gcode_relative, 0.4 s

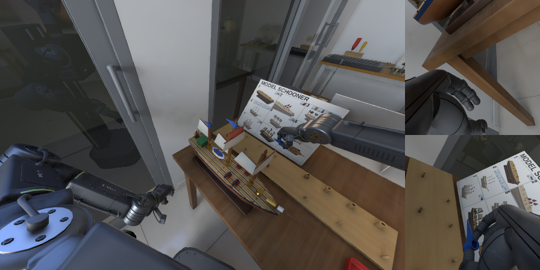R 617 -147 885, 1 1 -100, 93 36 1, 4, tips 15 26 90, 16 48 91, 5 37 54, -8 35 48, -18 34 44. L 305 262 682, 9 0 -100, -100 0 -9, 21, tips 13 -23 105, 19 -57 105, 5 -56 105, -8 -34 55, -18 -32 50. Base. Camera 130 30 1317, 67 26 -69, 35 -94 0

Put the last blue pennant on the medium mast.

T1 G91 G1 X-61.9 Y29.4 Z69.8 A0.0 B0.0 C0.0 S0.0
